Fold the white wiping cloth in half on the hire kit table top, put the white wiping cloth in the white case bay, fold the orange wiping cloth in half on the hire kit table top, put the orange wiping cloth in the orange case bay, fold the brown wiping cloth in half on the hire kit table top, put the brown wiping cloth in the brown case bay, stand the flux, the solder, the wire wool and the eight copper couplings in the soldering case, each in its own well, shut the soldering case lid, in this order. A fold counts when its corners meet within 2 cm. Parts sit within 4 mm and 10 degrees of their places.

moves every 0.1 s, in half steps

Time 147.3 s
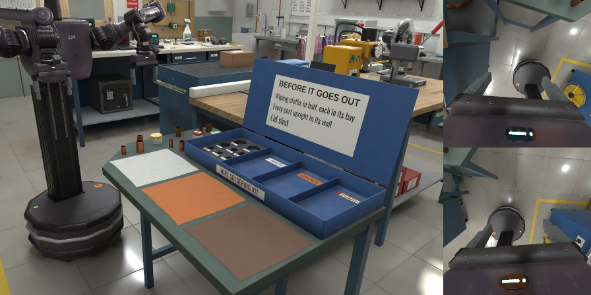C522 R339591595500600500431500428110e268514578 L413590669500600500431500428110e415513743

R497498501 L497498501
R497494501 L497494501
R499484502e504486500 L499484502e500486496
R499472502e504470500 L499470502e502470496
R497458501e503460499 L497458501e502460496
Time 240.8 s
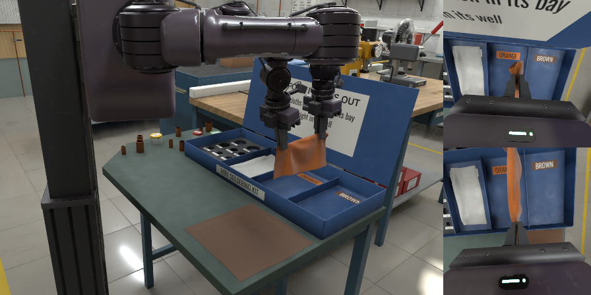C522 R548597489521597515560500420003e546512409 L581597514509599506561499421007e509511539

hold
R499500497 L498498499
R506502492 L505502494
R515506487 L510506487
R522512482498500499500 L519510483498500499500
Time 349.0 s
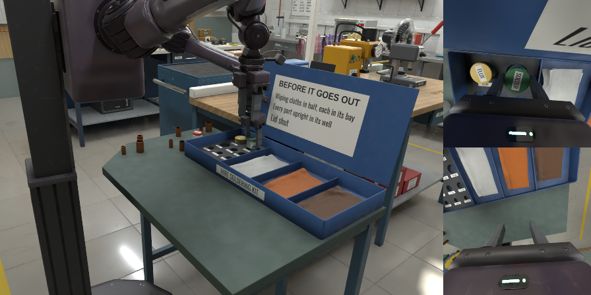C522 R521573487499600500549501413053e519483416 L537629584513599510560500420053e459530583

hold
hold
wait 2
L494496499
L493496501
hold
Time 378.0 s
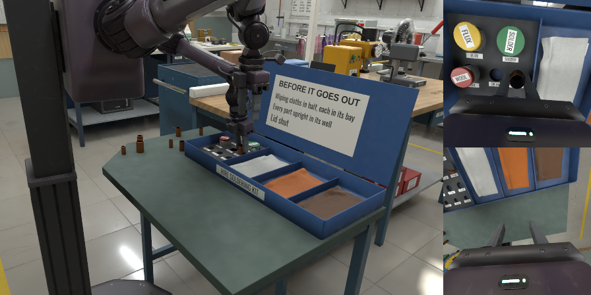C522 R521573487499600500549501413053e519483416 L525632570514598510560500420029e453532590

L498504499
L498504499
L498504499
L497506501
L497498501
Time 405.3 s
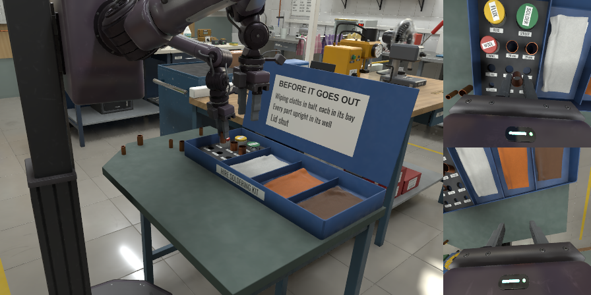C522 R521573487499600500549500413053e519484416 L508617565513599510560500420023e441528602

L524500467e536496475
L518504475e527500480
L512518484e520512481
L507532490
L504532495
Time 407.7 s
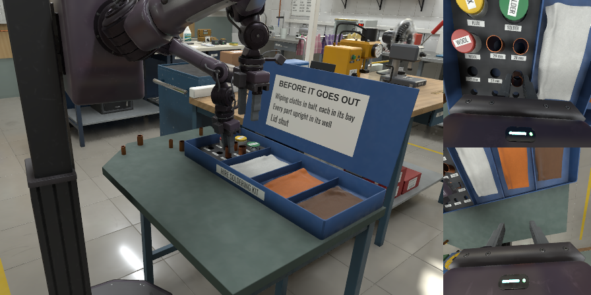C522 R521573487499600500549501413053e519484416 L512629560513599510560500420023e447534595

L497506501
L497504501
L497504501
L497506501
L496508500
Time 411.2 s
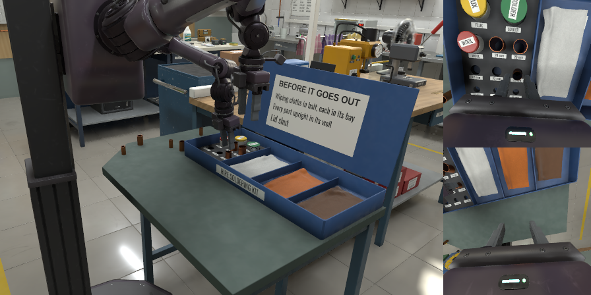C522 R521573487499600500549501413053e519484416 L511624560514599510560500420030e447533596

L485454508
L464462520
L442474530500500500512e453482538
L428486539e441484541
L420498544
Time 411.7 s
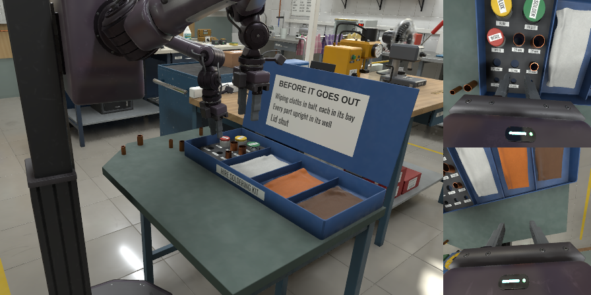C522 R521573487499600500549501413053e519484416 L498617567514598510560500420030e436528605

L414502550
L414502555
L416500551
L417500545
L428500539
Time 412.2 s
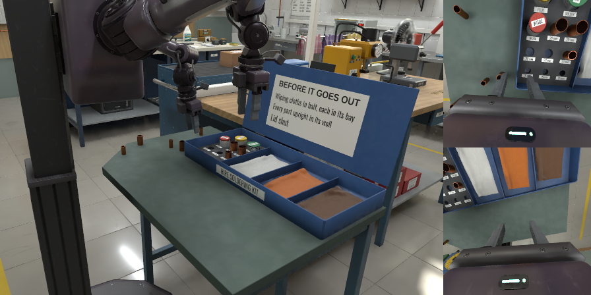C522 R521573488499600500549501413053e519484416 L475617581514598510560500420042e410526614

L440504534
L457512526
L470518517502500501500
L481520511
L488518506e497498501
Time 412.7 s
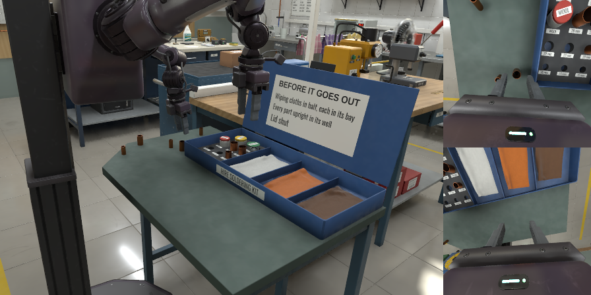C522 R521573488499600500549500413053e519484416 L466621587514598511560500420042e397525614

L493510501
hold
hold
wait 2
L502500496
hold
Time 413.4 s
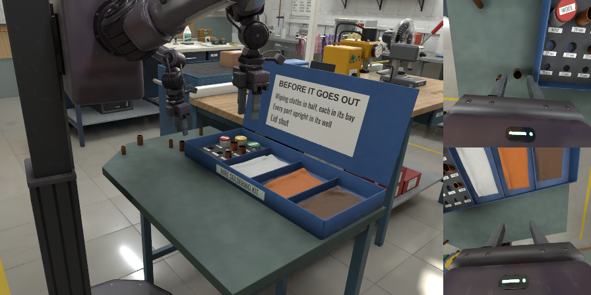C522 R521573488499600500549500413053e519484416 L466622587514598511560500420042e397525614

hold
hold
L497506496
L497514496
L497522496
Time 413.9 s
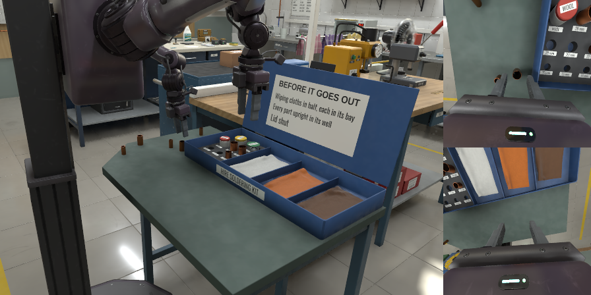C522 R521573488499600500549500413053e519484416 L466624586514598511560500420042e397525614

L498526495498500499500
L500524496
L499522497
L499520497
L498520499
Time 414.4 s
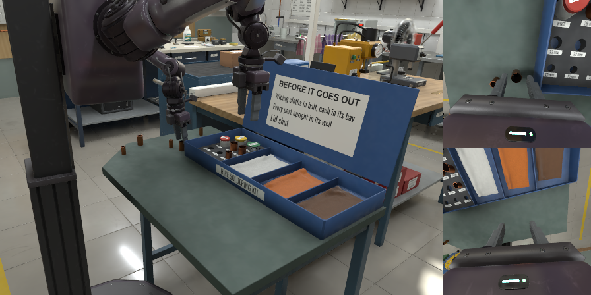C522 R521573488499600500549500413053e519484416 L466631586514599510560500420042e399528614

L498518499
L499514497
L499510497
L498506499
L498502499
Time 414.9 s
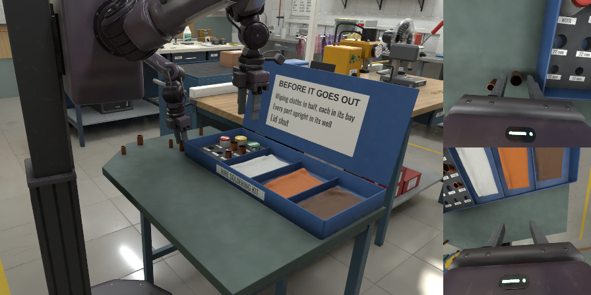C522 R521573488499600500549500413053e519484416 L466635586514599510560500420042e399530614

hold
hold
L498498499500502500497
L498498499500502500508
hold
L499500497500500500497
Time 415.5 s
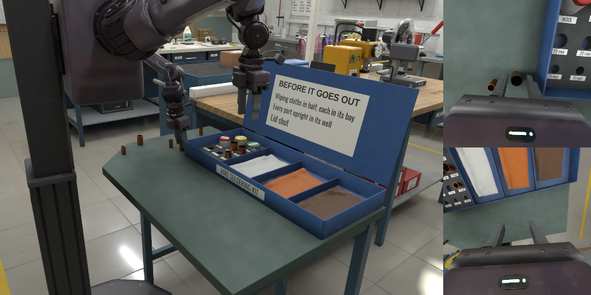C522 R521573488499600500549500413053e519484416 L466635586514599510560500420039e399530614

hold
hold
L498498499500500500508
L498498499500500500497
hold
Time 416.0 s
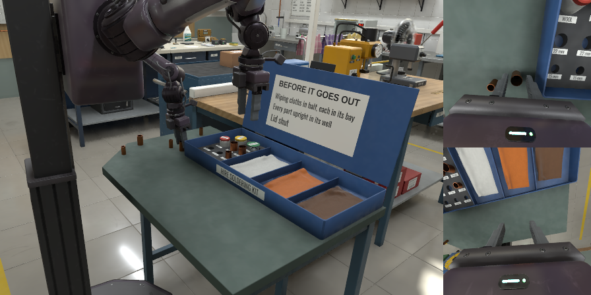C522 R521573488499600500549500413053e519484416 L466635586514599510560499420038e399530614

hold
hold
hold
L498498499500500500497
hold
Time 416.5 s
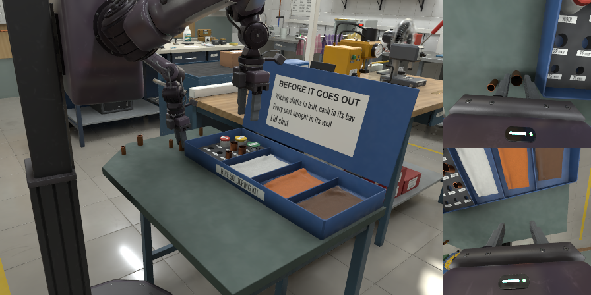C522 R521573488499600500549500413053e519484416 L466635586514599510560499420030e399530614

L499498497501500498497
hold
L498500499500500500497
hold
L498498499500500500497
hold
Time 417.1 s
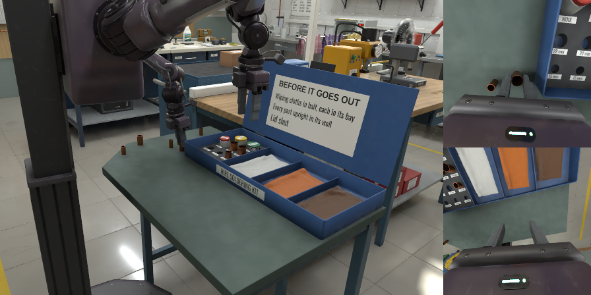C522 R521573488499600500549500413053e519484416 L466635586514599510560499420023e399530614

hold
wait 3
L499492497
L501484498502498501500
L500472500
L501460498
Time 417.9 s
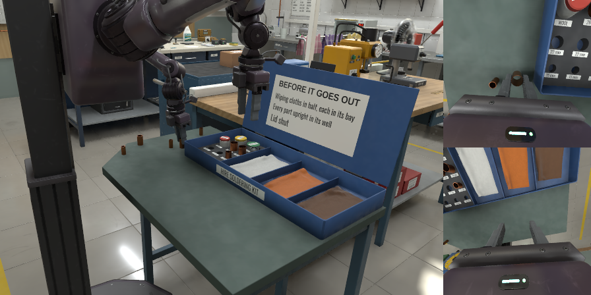C522 R521573488499600500549500413053e519484416 L466631586514598511560500420023e399529614

L504446497
L505440498e505476503
L511450496
L519466492
L539480483
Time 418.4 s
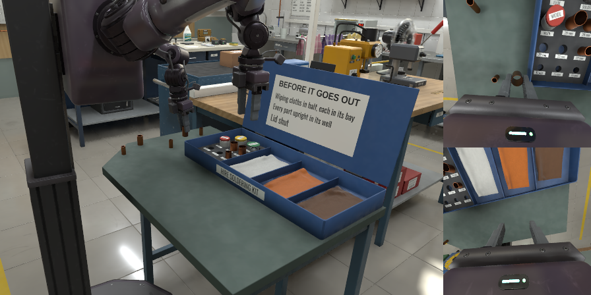C522 R521573488499600500549500413053e519484416 L470618584514598511560500420023e400524614

L560488475
L580492467
L592492464
L593494462
L586496463
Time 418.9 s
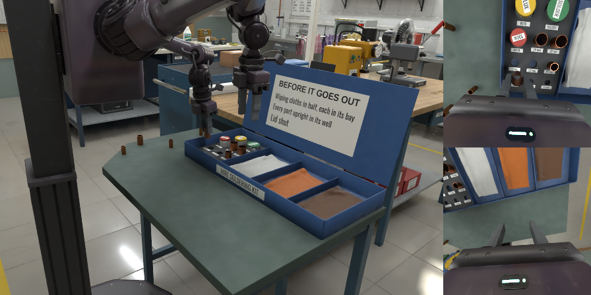C522 R521573488499600500549500413053e519484416 L493617576513599510560500420023e424527610

L566498469e573504468
L546504478e552502474
L529520485e534508480
L516534490
L507536494
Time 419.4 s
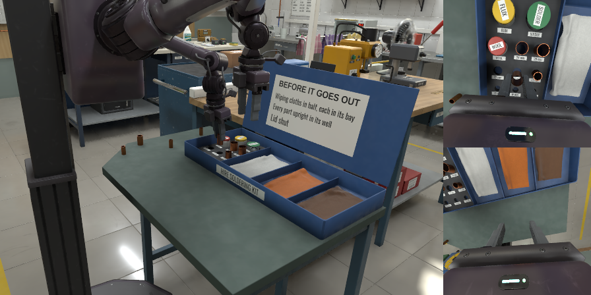C522 R521573487499600500549501413053e519484416 L504622571513599511560500420023e437529604

L504530497
L498526499
L498522499
L497514501
L497508501
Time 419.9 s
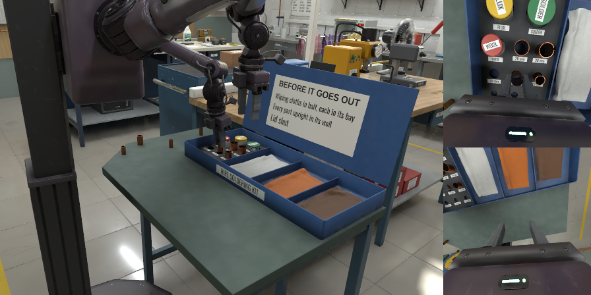C522 R521573488499600500549501413053e519484416 L504628571514599511560500420023e437533602

L498504499
hold
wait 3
L496498500
L491500500
L490502502
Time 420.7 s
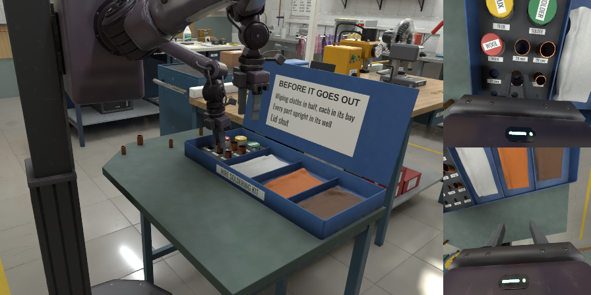C522 R521573488499600500549501413053e519484416 L504629571514598511560500420023e437533603

L493504501
L497504501
L500506500
L498506499
L498506499
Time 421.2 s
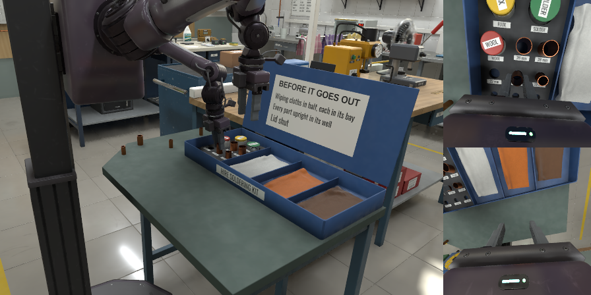C522 R521573488499600500549501413053e519484416 L503631571514599511560500420023e437534603

L497504501
L498504499
L498506499
L498506499
L498504499
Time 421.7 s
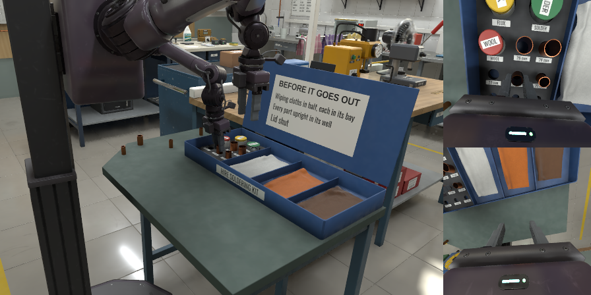C522 R521573488499600500549500413053e519484416 L503633571514599511560500420023e437535602

L498506499
L498506499
L498504499
L497502501
hold
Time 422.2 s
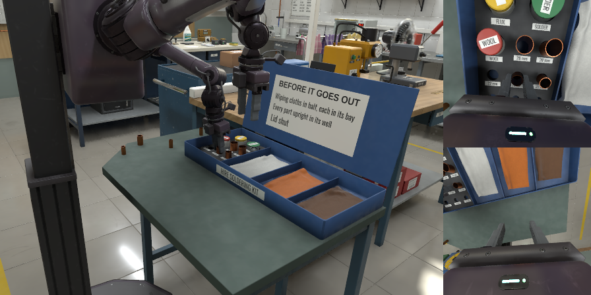C522 R521573487499600500549501413053e519484416 L503634571514598511560500420023e437536602

L498498499
hold
hold
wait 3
L498498499500500500507
hold
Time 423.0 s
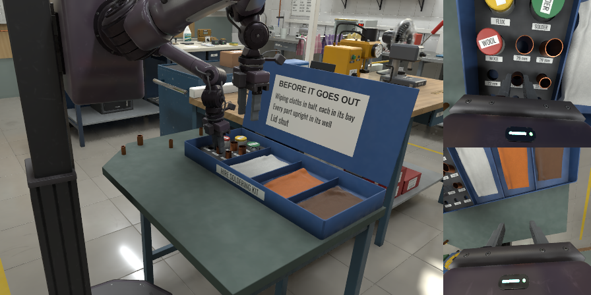C522 R521573488499600500549500413053e519484416 L503634571514599511560500420023e437536602

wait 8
L497500501
hold
hold
hold
L497492501
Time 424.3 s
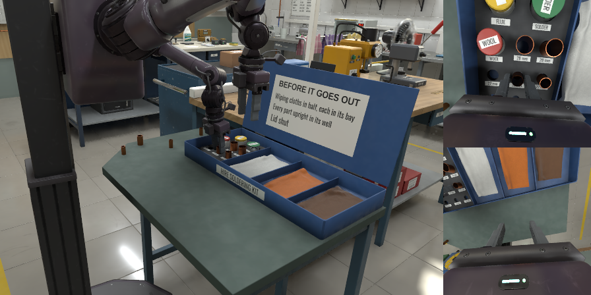C522 R521573488499600500549501413053e519484416 L503634571513599511560500420030e437536602

L497486501
L498478499
L496472498
L498466499
L497464501
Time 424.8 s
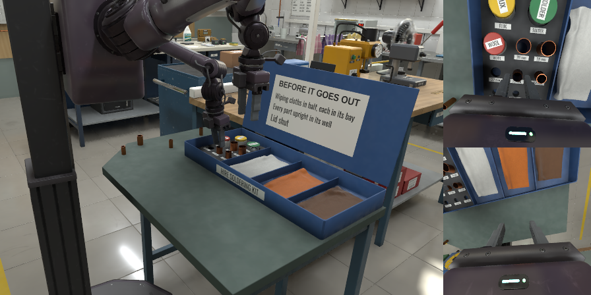C522 R521573488499600500549501413053e519484416 L503627571514598511560500420030e436533603

L492460503
L482460505
L460468514
L439476522500500500512
L424486526
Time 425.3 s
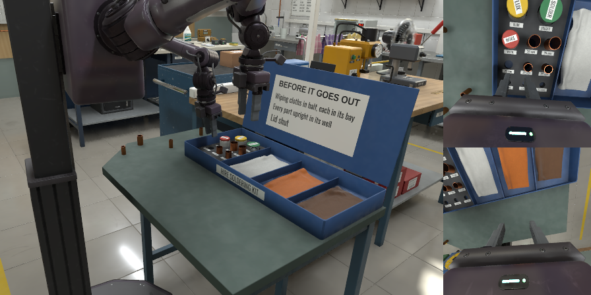C522 R521573487499600500549501413053e519484416 L493618575514598511560500420030e428529608

L417496530e427486528
L412500531e420484524
L412500531
L409502530
L405502528
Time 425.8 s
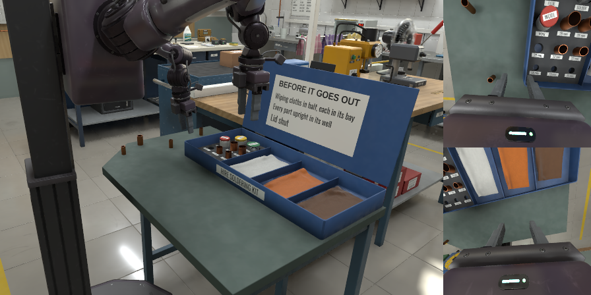C522 R521573488499600500549501413053e519484416 L469618583514598511560500420042e403525614

L407498529
L409498528
L412500527
L412500527
L417500525
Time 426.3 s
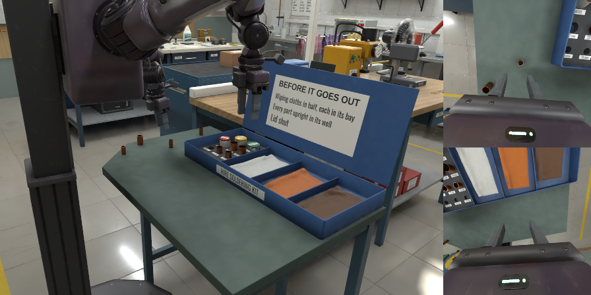C522 R521573488499600500549500413053e519484416 L444618591514598511560500420042e374519610

L423500523
L428500521
L436502518
L445502518
L450502516
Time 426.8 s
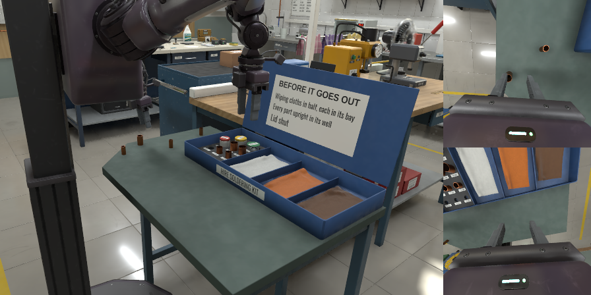C522 R521573488499600500549500413053e519484416 L426619597514599510560500420042e354511599

L459508512
L470516508e483496485
L480518504
L489516504
L494510499
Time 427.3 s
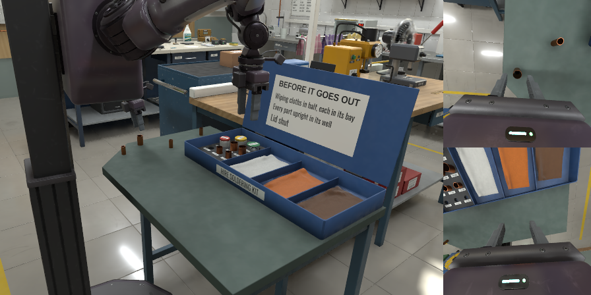C522 R521573488499600500549500413053e519484416 L420623599514599510560500420042e350509596

hold
hold
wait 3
L502498496
hold
hold
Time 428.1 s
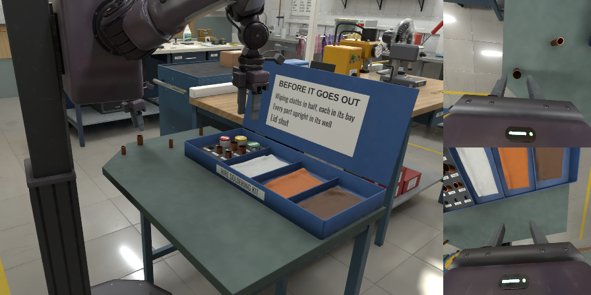C522 R521573488499600500549500413053e519484416 L420623599514599510560500420042e350509596

hold
L499506497
L499512497
L500518500
L500524500
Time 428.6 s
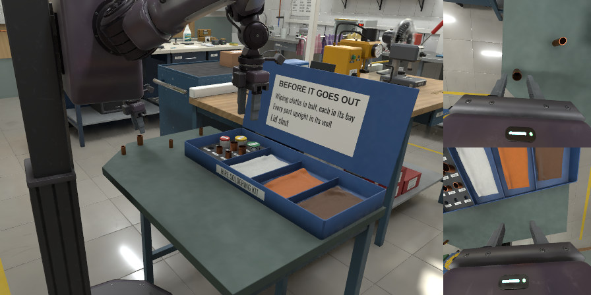C522 R521573488499600500549500413053e519484416 L421627599514599511560500420042e352510597

L499524497
L499520497
L499518497
L499518497
L498516499
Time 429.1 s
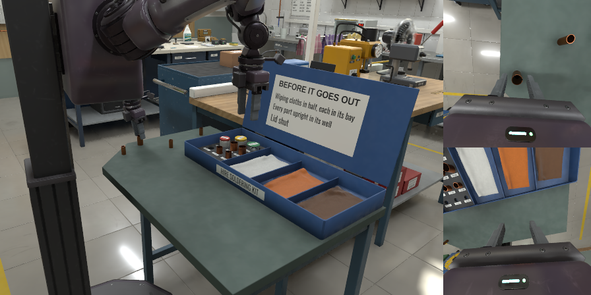C522 R521573488499600500549500413053e519484416 L421633599514599510560500420042e355512600

L498514499
L498510499
L499506497
hold
hold
hold
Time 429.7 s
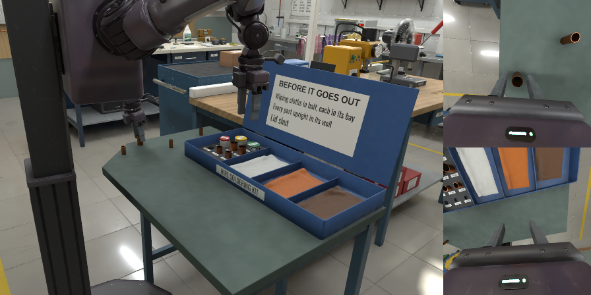C522 R521573488499600500549500413053e519484416 L421635599513599510560500420042e357513602

L501498498501500498497
L501498498501500498496
L498498499500500500508
hold
L499498497500500500497
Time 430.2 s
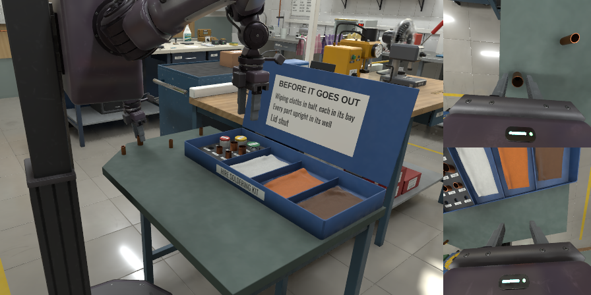C522 R521573488499600500549500413053e519484416 L421635599514598511560500420040e357512601

L499498497500500500497
hold
hold
hold
L499500497500500500497
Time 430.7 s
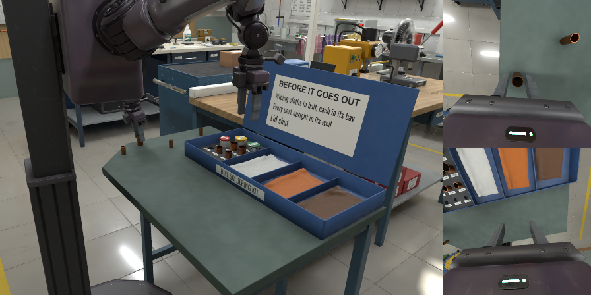C522 R521573488499600500549500413053e519484416 L421635599514598510560500420032e357512601

hold
L499498497500500500497
hold
L499498497500500500497
hold
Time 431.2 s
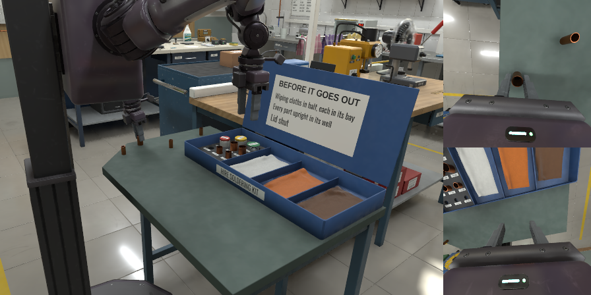C522 R521573488499600500549500413053e519484416 L421635599514599510560500420026e357512601

L499498497500500500497
hold
L500498500500500500497
hold
hold
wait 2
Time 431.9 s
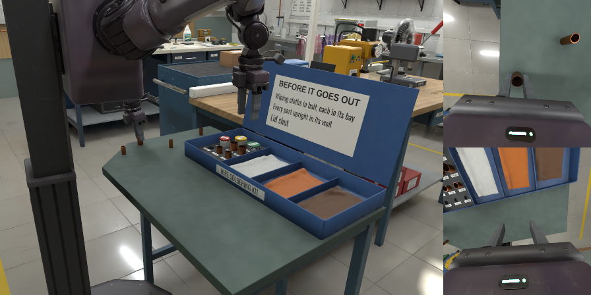C522 R521573488499600500549500413053e519484416 L421635599514599510560500420023e357512602

L499492497503502499500
L497482496
L496470498
L500458500
L504446497
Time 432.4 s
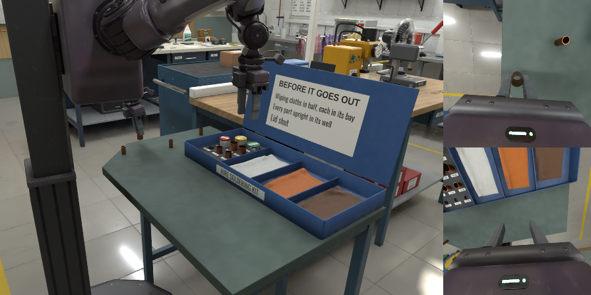C522 R521573488499600500549500413053e519484416 L421627599514598511560500420023e353510599

L506440496
L511450496e483500485
L517466492
L531482490
L546492486
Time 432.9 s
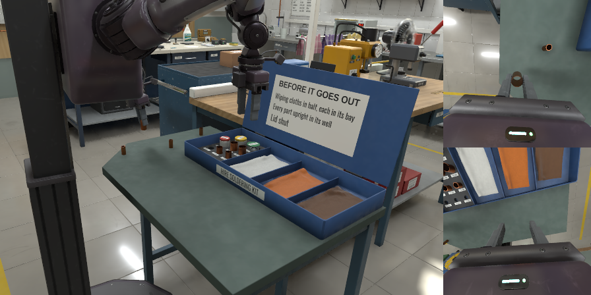C522 R521573488499600500549500413053e519484417 L427618598514598511560500420023e351510597

L562496481
L573496477
L583496475
L593494476
L601494475
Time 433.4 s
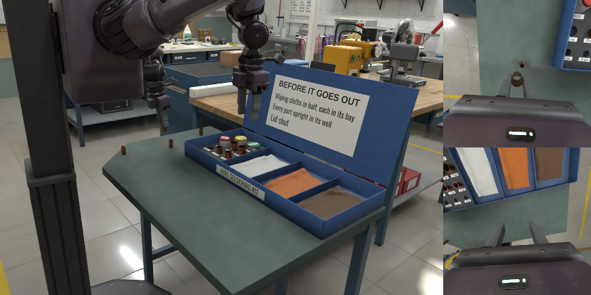C522 R521573488499600500549500413053e519484417 L450617592514598511560500420023e373518610

L603494474
L603494474
L598494475
L592494475e606512499
L586496477e599510492
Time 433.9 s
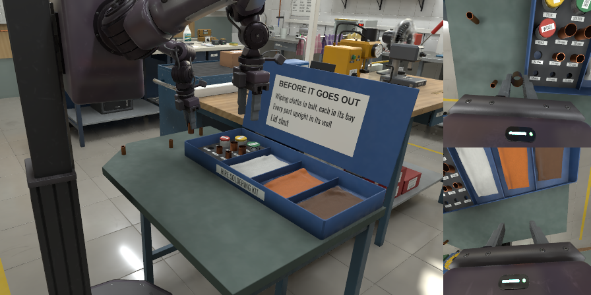C522 R521573488499600500549500413053e519484416 L477616586514598511560500420023e404524614

L578496480e586508487
L567498481e570506487
L553500485
L538506489
L526520492
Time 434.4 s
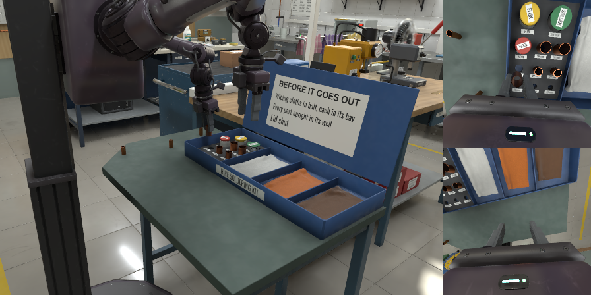C522 R521573488499600500549500413053e519484416 L493617582514598511560501420023e422526611

L516534494
L508536497
L503530499
L498526499
L496522498
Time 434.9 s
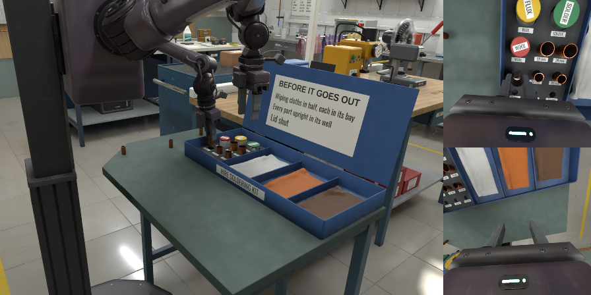C522 R521573488499600500549500413053e519484416 L495626581514598511560500420023e425531609

L498516499
L500510500
L498504499
hold
hold
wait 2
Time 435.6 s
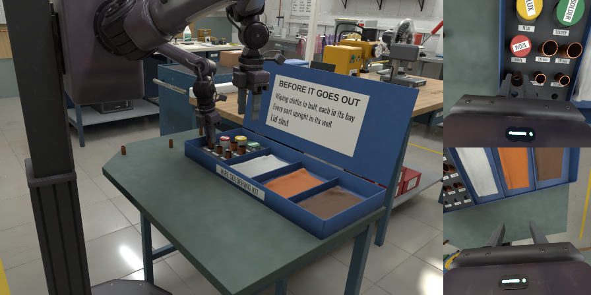C522 R521573488499600500549500413053e519484416 L495628582514598511560500420023e425532609

hold
hold
hold
L497500501
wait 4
L499498502
L501500503
L501502503
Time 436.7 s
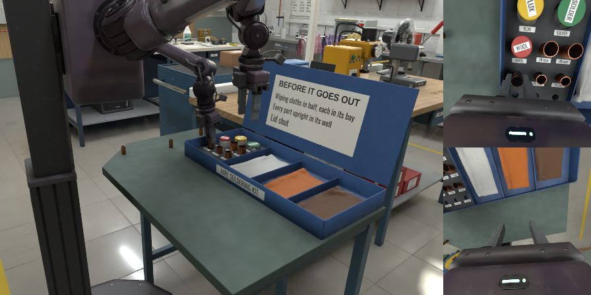C522 R521573488499600500549500413053e519484416 L495629582514598511560500420023e425532609

L498506499
L496506498
L498504499
L498504499
L498506499
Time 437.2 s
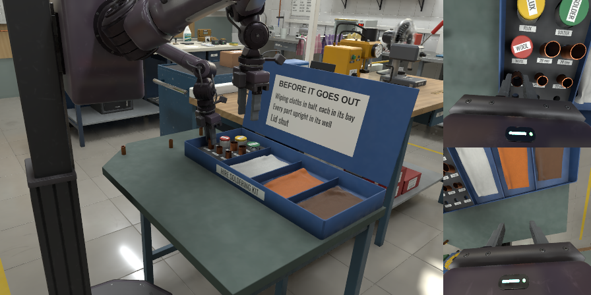C522 R521573488499600500549500413053e519484416 L495630582514598511560500420023e425533608

L500504500
L500504500
L498504499
L498506499
L498506499
